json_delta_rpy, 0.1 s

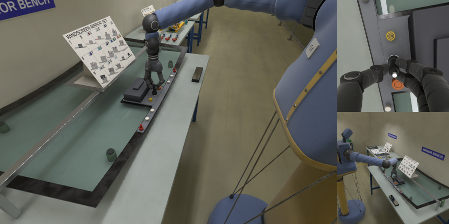R 742 -409 105, 0 0 -100, 96 -27 0, 10, tips 0 -17 176, 15 15 178, -15 14 178. Base. Camera 444 540 701, 17 -76 -63, -98 -22 0

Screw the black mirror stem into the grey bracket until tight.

{"arm": {"grip": 0.09, "thumb": {"thumb_x": 0.0, "thumb_y": -1.5, "thumb_z": 0.0}, "index": {"index_x": 0.0, "index_y": 1.2, "index_z": 0.0}, "middle": {"middle_x": 0.0, "middle_y": 1.3, "middle_z": 0.0}}}
